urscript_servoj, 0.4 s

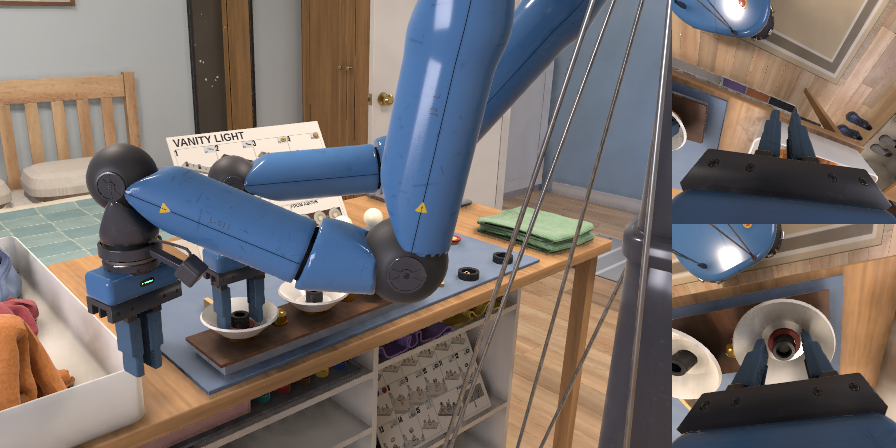R joints -46 34 53 0 -87 58, 456 180 868, 0 0 -100, 21 98 0, 48. L joints 35 2 111 0 -113 -35, 370 420 931, 0 0 -100, 0 100 0, 14. Torso joints 758. Base. Camera -226 811 1319, 58 -75 -31, -79 -61 0
servoj([-0.8105, 0.5890, 0.9238, 0.0011, -1.5163, 1.0202]) # right
rq_move(125) # right
servoj([0.6169, 0.0310, 1.9353, 0.0030, -1.9696, -0.6191]) # left
rq_move(216) # left
set_torso([0.758])
set_base([0.000, 0.000, 0.0000])

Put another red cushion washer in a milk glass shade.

servoj([-0.8020, 0.5589, 1.0718, 0.0012, -1.6341, 1.0120]) # right
rq_move(95) # right
servoj([0.6165, 0.0303, 1.9365, 0.0028, -1.9700, -0.6188]) # left
set_base([0.000, 0.000, 0.0003])
